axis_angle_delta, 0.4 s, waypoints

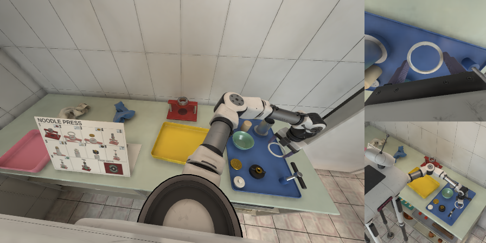R 611 -478 869, 0 0 -100, -88 -47 0, 86. Base. Camera 246 8 1475, 64 7 -77, 11 -99 0

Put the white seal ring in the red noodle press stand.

position: 6.0 11.7 3.1; rotation: -0.82 -0.32 0.47 0.1; gripper: 7.9
